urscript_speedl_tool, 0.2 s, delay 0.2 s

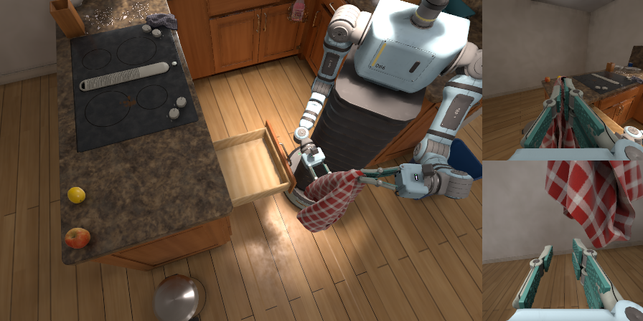R 339 983 378, 36 9 -93, -92 17 -34, 35. L 337 668 277, -99 7 12, 12 0 99, 3. Camera 1970, 0 90 44, 100 0 0

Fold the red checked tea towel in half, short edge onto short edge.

speedl(in_tool([0.000, 0.000, 0.000, 0.00, 0.00, 0.00]), a=5) # right
rq_move(181) # right
speedl(in_tool([0.000, 0.000, 0.000, 0.00, 0.00, 0.00]), a=5) # left
rq_move(255) # left
